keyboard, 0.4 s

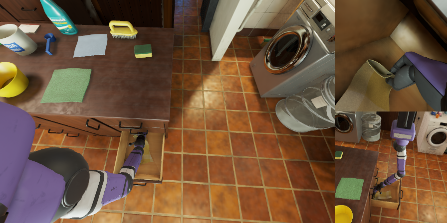R -237 1050 181, 0 100 1, -16 -1 99, 0, tips 15 40 122, 19 54 121, 4 53 124, -12 46 118, -27 53 107. Base. Camera 1075, 0 93 36, 100 0 0

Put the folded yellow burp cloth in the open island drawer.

> f1 w5 i2 q3 j1
